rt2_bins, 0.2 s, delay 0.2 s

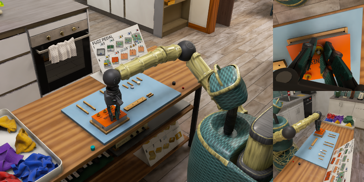R 564 247 83, 0 0 -100, 45 89 0, 19. Base. Camera -418 999 1080, 60 -56 -57, -68 -73 0

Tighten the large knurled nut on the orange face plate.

0 128 128 128 127 127 40 229 128 128 128
